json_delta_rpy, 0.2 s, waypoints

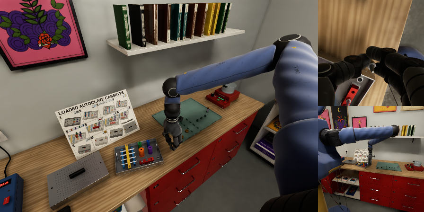R 601 -337 89, -4 -2 -100, -96 -29 4, 0, tips 0 -12 175, 15 1 175, -15 14 178. Base. Camera 136 -45 754, 74 -34 -59, -42 -91 0

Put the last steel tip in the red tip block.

{"arm": {"position": {"x": 1.2, "y": 61.3, "z": -3.5}, "rotation": {"roll": 0.4, "pitch": 0.4, "yaw": 3.5}, "thumb": {"thumb_x": 0.0, "thumb_y": 9.9, "thumb_z": -4.7}, "index": {"index_x": 0.0, "index_y": -1.4, "index_z": -0.5}, "middle": {"middle_x": 0.0, "middle_y": -14.2, "middle_z": -5.7}}}
